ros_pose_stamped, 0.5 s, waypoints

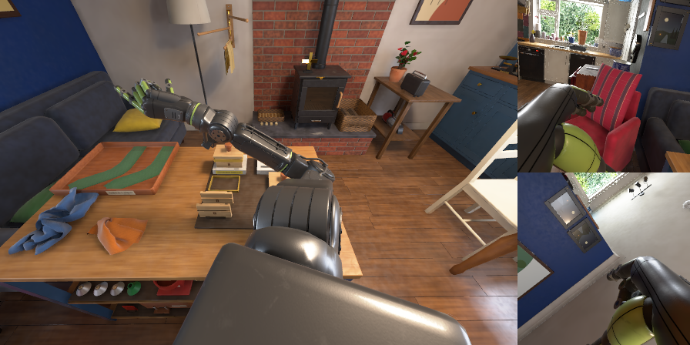R 478 -455 480, 78 -46 43, 47 88 8, 72, tips 15 -12 123, 16 105 124, 6 43 74, -9 40 67, -21 39 60. L 489 221 338, 71 -42 -56, -67 -64 -37, 96, tips 15 12 123, 21 -106 124, 4 -106 125, -13 -107 122, -28 -104 102. Base. Head -71 43. Camera 48 -80 642, 23 -69 -68, -95 -32 0
right_pose: {position: {x: 0.4781, y: -0.4553, z: 0.4799}, orientation: {x: 0.164, y: 0.510, z: -0.184, w: 0.824}}
right_gripper: {position: 0.0716}
right_thumb: {thumb_x: 0.0151, thumb_y: -0.0123, thumb_z: 0.1230}
right_index: {index_x: 0.0155, index_y: 0.1055, index_z: 0.1238}
right_middle: {middle_x: 0.0059, middle_y: 0.0432, middle_z: 0.0741}
right_ring: {ring_x: -0.0095, ring_y: 0.0403, ring_z: 0.0666}
right_little: {little_x: -0.0212, little_y: 0.0392, little_z: 0.0599}
left_pose: {position: {x: 0.4890, y: 0.2208, z: 0.3375}, orientation: {x: 0.775, y: -0.425, z: 0.468, w: 0.015}}
left_gripper: {position: 0.0960}
left_thumb: {thumb_x: 0.0150, thumb_y: 0.0120, thumb_z: 0.1231}
left_index: {index_x: 0.0211, index_y: -0.1056, index_z: 0.1242}
left_middle: {middle_x: 0.0040, middle_y: -0.1062, middle_z: 0.1253}
left_ring: {ring_x: -0.0126, ring_y: -0.1069, ring_z: 0.1215}
left_little: {little_x: -0.0282, little_y: -0.1044, little_z: 0.1022}
base: {forward: 0.0000, left: 0.0000, turn_left: 0.000}
head: {pan: -1.245, tilt: 0.753}

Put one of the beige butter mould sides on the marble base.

right_pose: {position: {x: 0.4859, y: -0.4466, z: 0.3476}, orientation: {x: 0.118, y: 0.755, z: -0.123, w: 0.633}}
right_gripper: {position: 0.0718}
right_thumb: {thumb_x: 0.0149, thumb_y: -0.0119, thumb_z: 0.1231}
right_index: {index_x: 0.0155, index_y: 0.1056, index_z: 0.1240}
right_middle: {middle_x: 0.0058, middle_y: 0.0431, middle_z: 0.0745}
right_ring: {ring_x: -0.0094, ring_y: 0.0401, ring_z: 0.0670}
right_little: {little_x: -0.0206, little_y: 0.0384, little_z: 0.0600}
left_pose: {position: {x: 0.4890, y: 0.2206, z: 0.3377}, orientation: {x: 0.774, y: -0.425, z: 0.469, w: 0.015}}
